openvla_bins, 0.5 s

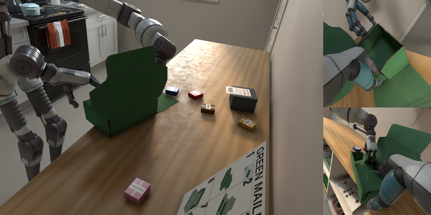R -282 -28 897, 18 73 66, 97 -26 2, 92, tips 21 3 153, 30 113 155, 6 117 154. L -63 -25 1041, 8 93 35, 67 -31 67, 0, tips 21 -47 152, 30 -63 155, 7 -64 153. Base. Camera 1416, 7 -85 -52

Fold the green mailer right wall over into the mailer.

126 120 142 133 179 156 193 128 128 128 128 128 128 128 124 129 127 128 128 128 128 128 0 128 128 128 128 128 128 128 128 128 128 128 128
